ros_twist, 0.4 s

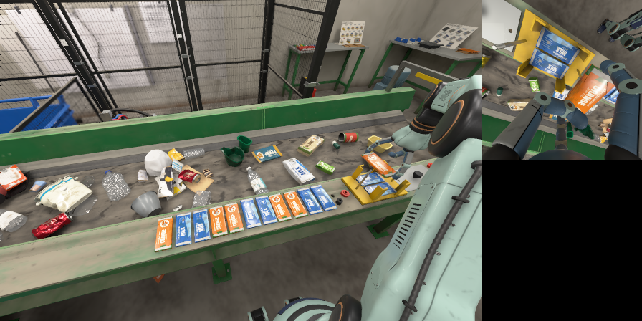R 371 -461 170, 1 1 -100, 0 100 1, 102, tips 0 26 97, 63 35 146, -68 37 146. Base. Camera 51 192 639, 69 -16 -71, -22 -97 0

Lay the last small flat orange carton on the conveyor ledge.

twist: {linear: {x: 0.002, y: 0.139, z: 0.000}, angular: {x: 0.00, y: 0.00, z: 0.00}}
gripper: {position: 0.087}
thumb: {thumb_x: 0.000, thumb_y: 0.000, thumb_z: 0.000}
index: {index_x: 0.000, index_y: 0.000, index_z: 0.000}
middle: {middle_x: 0.000, middle_y: 0.000, middle_z: 0.000}
cmd_vel: {linear: {x: 0.000, y: 0.000}, angular: {z: 0.000}}
